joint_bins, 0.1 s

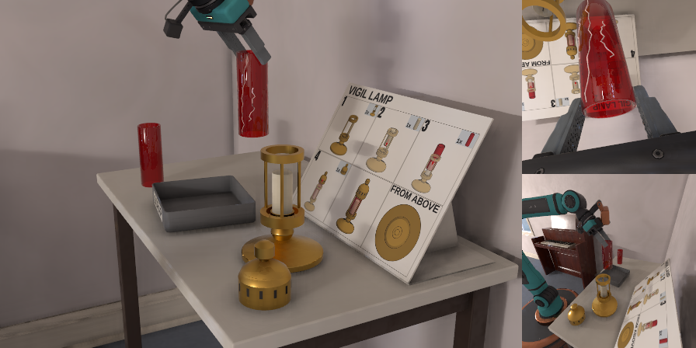R joints -10 -19 106 -3 54 5, 586 85 356, 63 7 -78, -11 99 0, 55. Camera 29 -873 482, 49 82 -30, 86 -52 -1

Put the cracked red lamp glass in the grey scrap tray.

121 129 133 127 123 128 115
